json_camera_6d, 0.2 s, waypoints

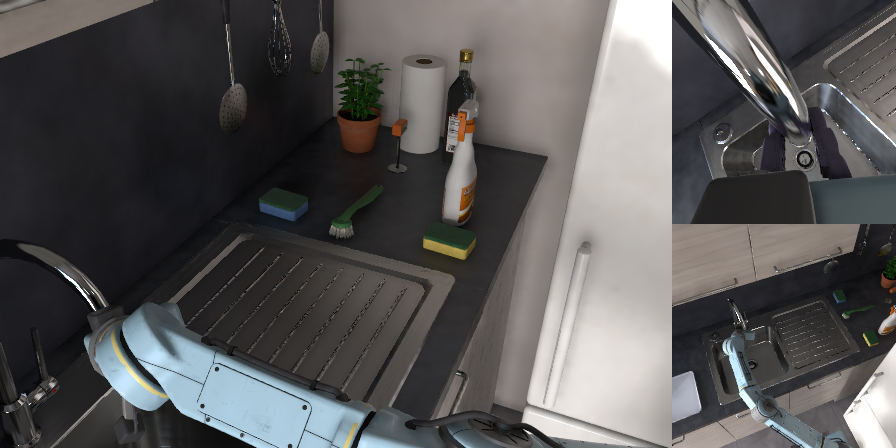R -282 139 830, -54 7 84, 78 -32 53, 23. Camera 1708, 1 -85 -52
{"arm": {"position": [-0.282, 0.139, 0.830], "rotation": [-0.303, -0.945, -0.122, 0.783, -0.320, 0.534], "gripper": 0.023}}

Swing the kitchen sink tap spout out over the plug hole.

{"arm": {"position": [-0.289, 0.146, 0.818], "rotation": [-0.273, -0.957, -0.102, 0.828, -0.288, 0.481], "gripper": 0.013}}
